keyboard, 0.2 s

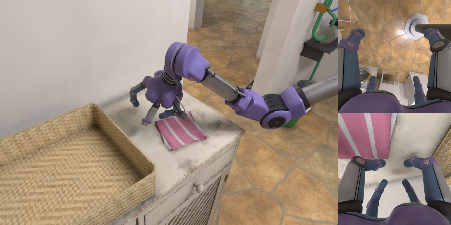R -45 561 686, -36 89 27, -90 -41 13, 76, tips 0 -48 179, 47 0 179, 0 48 179, -47 0 179. L 536 323 -2, 0 100 0, -22 0 98, 195, tips 0 110 179, 110 0 179, 0 -110 179, -110 0 179. Camera 1632, 3 64 77, 100 -4 0

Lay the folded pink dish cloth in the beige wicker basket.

R> d28 r2 s22 i1 e1
